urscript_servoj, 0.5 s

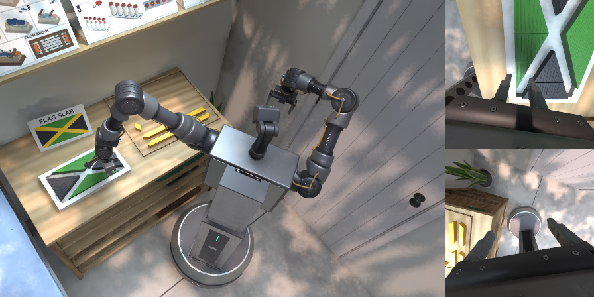R joints 139 3 -113 99 -61 45 -172, 456 -25 274, 0 0 -100, 0 -100 0, 110. L joints 22 142 -133 120 6 17 17, -140 600 77, 0 0 -100, 67 74 0, 34. Torso joints 681. Base. Camera -751 62 1574, 54 5 -84, 35 -92 17
servoj([2.4221, 0.0447, -1.9723, 1.7215, -1.0733, 0.7881, -3.0085]) # right
rq_move(0) # right
servoj([0.3908, 2.4812, -2.3159, 2.1012, 0.1100, 0.2920, 0.2987]) # left
rq_move(176) # left
set_torso([0.681])
set_base([0.000, 0.000, 0.0000])

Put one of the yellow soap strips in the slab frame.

servoj([2.4221, 0.0436, -1.9725, 1.7201, -1.0734, 0.7887, -3.0089]) # right
servoj([0.3296, 2.4574, -2.1915, 2.0817, 0.0891, 0.3152, 0.4051]) # left
set_base([0.000, 0.000, 0.0003])
